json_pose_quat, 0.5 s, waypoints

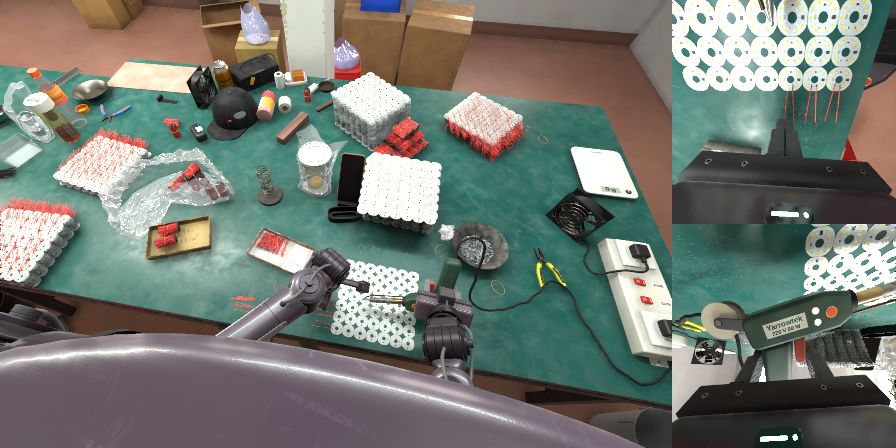R 422 -180 866, 78 -12 -62, 8 99 -9, 54. L 374 111 779, 2 16 -99, -100 9 -1, 0. Base. Head 12 58. Camera 121 14 1567, 52 11 -85, 21 -98 0
{"right": {"position": [0.422, -0.180, 0.866], "rotation": [0.433, 0.017, 0.900, -0.058], "gripper": 0.054}, "left": {"position": [0.374, 0.111, 0.779], "rotation": [0.062, -0.673, 0.735, 0.052], "gripper": 0.000}, "base": [0.000, 0.000, 0.000], "head": [0.210, 1.011]}

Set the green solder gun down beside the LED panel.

{"right": {"position": [0.415, -0.229, 0.839], "rotation": [0.299, 0.121, 0.946, -0.039], "gripper": 0.045}, "left": {"position": [0.374, 0.112, 0.778], "rotation": [0.058, -0.676, 0.732, 0.053]}, "base": [0.000, 0.000, 0.001], "head": [0.208, 1.010]}
